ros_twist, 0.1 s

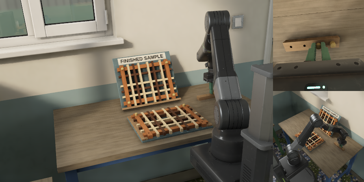R 585 -242 838, 0 0 -100, 0 -100 0, 13. Base. Camera -788 621 1481, 90 -25 -36, -29 -95 -6

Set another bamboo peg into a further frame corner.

twist: {linear: {x: -0.004, y: 0.012, z: 0.116}, angular: {x: 0.00, y: 0.00, z: 0.00}}
gripper: {position: 0.000}
cmd_vel: {linear: {x: 0.000, y: 0.000}, angular: {z: 0.00}}
